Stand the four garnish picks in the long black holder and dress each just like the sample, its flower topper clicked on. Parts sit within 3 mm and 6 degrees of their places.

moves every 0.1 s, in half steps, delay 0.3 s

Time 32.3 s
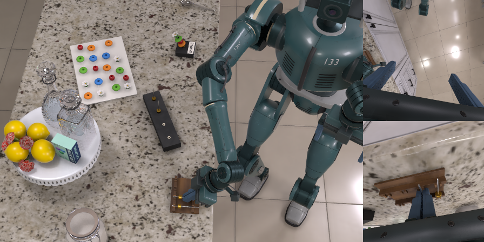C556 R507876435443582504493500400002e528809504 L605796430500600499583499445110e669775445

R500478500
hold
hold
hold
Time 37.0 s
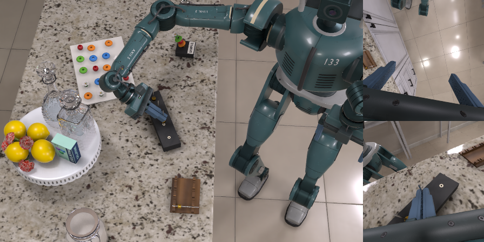C556 R490864501578557474468500405002e490821577 L605796430500600499583499445110e669775445

R500516500
R498518499
R498514499
hold
R500502500500500500515
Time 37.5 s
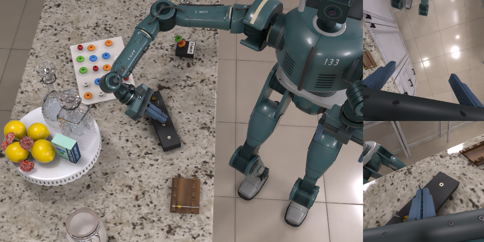C556 R490865501578557474468500405002e490821577 L605796430500600499583499445110e669775445

hold
hold
R500500500
hold
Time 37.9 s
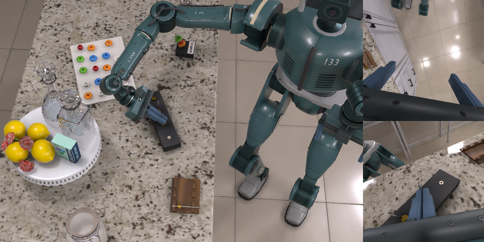C556 R490867501578557474469500405006e489822577 L605796430500600499583499445110e669775445

hold
R492476501
R483448505
R480428499501500506500
R486424489504498511500
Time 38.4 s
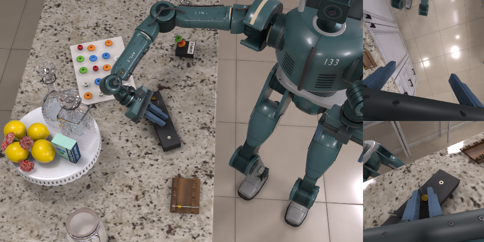C556 R490867501578557474469500405017e489822577 L605796430500600499583499445110e669775445

R499448466508496522500e501466473
R511478448509496530500e500464459
R519498438511494534500
R519504438510494536500
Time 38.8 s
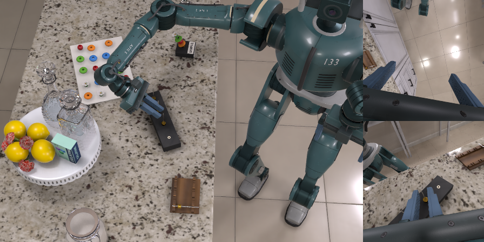C556 R487854501576560475469500405017e489818576 L605796430500600499583499445110e669775445

R520504439510494536500
R520504439510494536500
R520504439508494535500
R519502438507494536500
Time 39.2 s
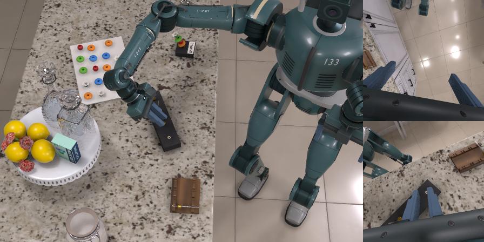C556 R490851488560579483473500404017e490811566 L605796430500600499583499445110e669775445

R519502438507494536500
R519504438507496536500
R519506438507496536500
R518508440507494536500e537472432
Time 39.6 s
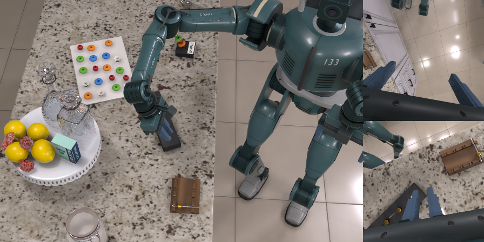C556 R494852475537592492477500403017e493805553 L605796430500600499583499445110e669775445

R518510440507494536500
R519514441505494535500
R518520440505494535500
R515522440504494537500
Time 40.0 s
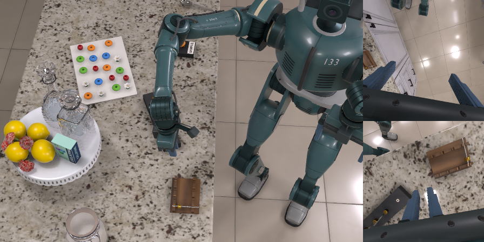C556 R499854462511599498481500402017e499800538 L605796430500600499583499445110e669775445

R513526442504494537500
R512528440504494537500
R512534440503494538500
R513538442504494537500
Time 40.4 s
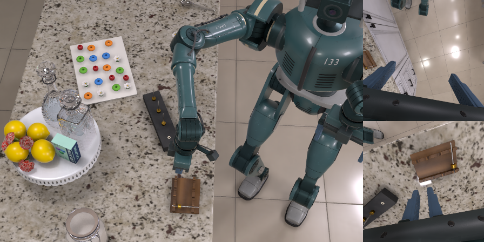C556 R502857449484599503486500401017e510798523 L605796430500600499583499445110e669775445

R513534446504494534500
R510528452502494530500
R506520467499496520500
R505512478500498513500
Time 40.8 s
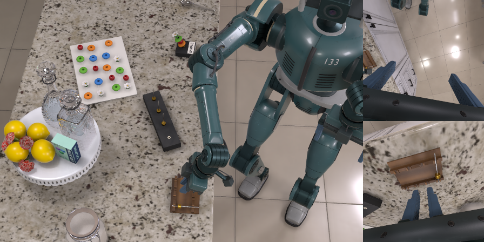C556 R505865436458591505490501401017e524803508 L605796430500600499583499445110e669775445

R500506490
hold
R498500499
hold
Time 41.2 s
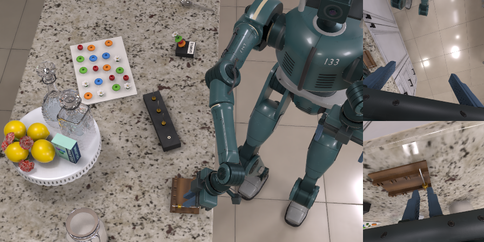C556 R507869428444583504492500400017e535810500 L605796430500600499583499445110e669775445

hold
hold
hold
R496514502
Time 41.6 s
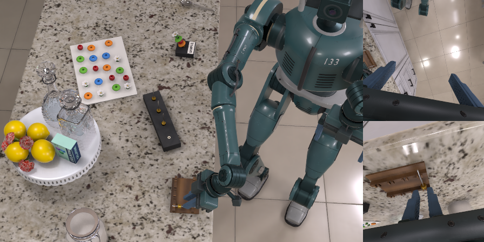C556 R507870427443582504493500400017e536811500 L605796430500600499583499445110e669775445

R495528503
R496534502
R497530500
R498522499
R500516500
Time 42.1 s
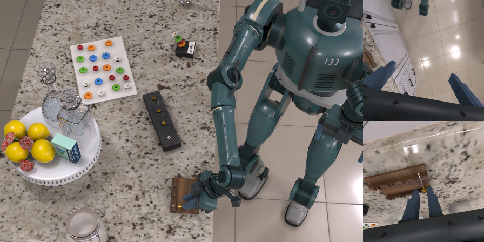C556 R506873428443582504493500400017e535812500 L605796430500600499583499445110e669775445

Re496510502
hold
hold
R500502500500500500483
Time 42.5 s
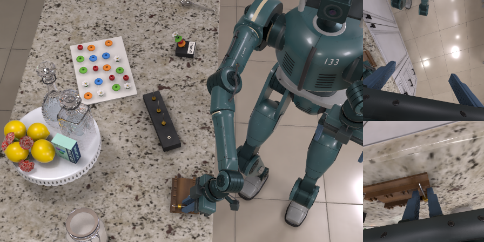C556 R506878428443582504493500400017e536815499 L605796430500600499583499445110e669775445

hold
hold
hold
R500500500
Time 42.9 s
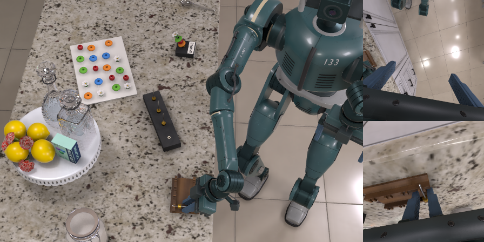C556 R506878428443582504493500400014e535816500 L605796430500600499583499445110e669775445

R500488500
R500474500
R498464499
R500462500
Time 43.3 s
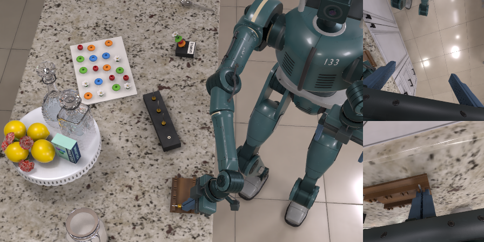C556 R506878428443582504493500400002e535816500 L605796430500600499583499445110e669775445

R500468500
R500478500
R501490498
hold
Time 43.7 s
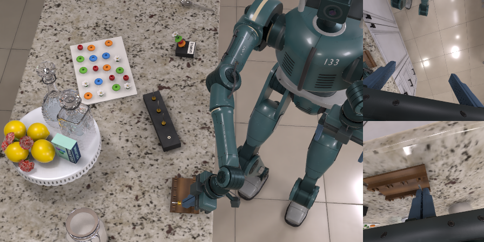C556 R506871428443582504493500400002e535812500 L605796430500600499583499445110e669775445

hold
hold
R496490512499502492500
R493478525498502483500
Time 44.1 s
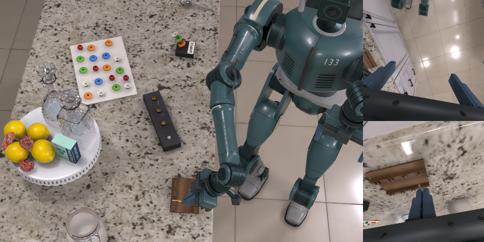C556 R506868427443582504493500400002e535811500 L605796430500600499583499445110e669775445

R490464538498504473500
R491460547498506465500
R491460549496506463500
R491464549496506463500
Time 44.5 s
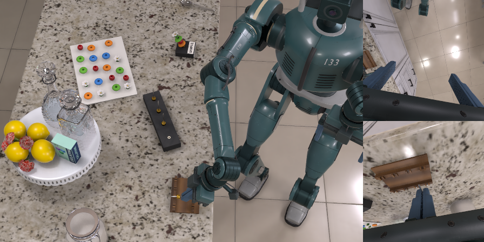C556 R505865431450587504492500400002e531808503 L605796430500600499583499445110e669775445

R493470551497506462500
R493476551497506462500
R492482548496506463500
R492484548494506462500
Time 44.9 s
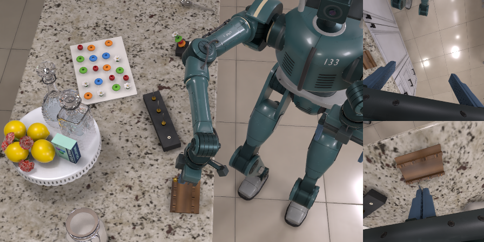C556 R503857442476597503487500401002e517801515 L605796430500600499583499445110e669775445

R493490551494506462500
R493494551493506464500
R492496548493506464500
R492498548493506464500
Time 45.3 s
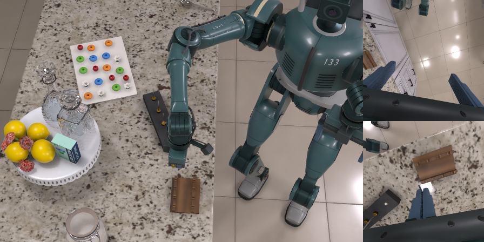C556 R502852452503600499483500401002e506801527 L605796430500600499583499445110e669775445

R491502549493506464500
R491504549493506464500
R492502548493506464500
R492502548492506465500
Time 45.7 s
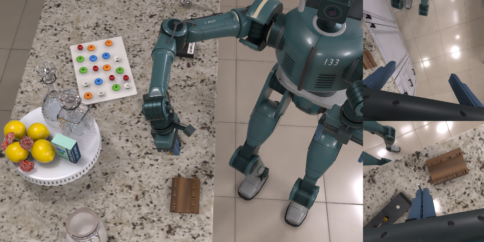C556 R500852463530595493478499402002e497805540 L605796430500600499583499445110e669775445

R492502548490506464500
R490502548490506464500
R491502547492506465500
R493504543492504468500e493522543
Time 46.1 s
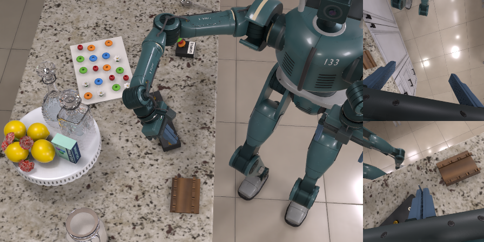C556 R498852473553584485474500404002e492812552 L605796430500600499583499445110e669775445

R496508537491504473500e496518540
R493514531493504479500
R495522522495502483500
R496528515497500488500
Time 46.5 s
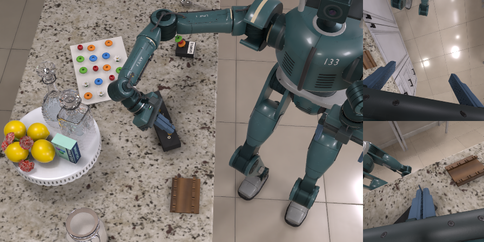C556 R496853483571566478470500405002e490818563 L605796430500600499583499445110e669775445

R498532509498500493500
R497530503
R500518500
hold
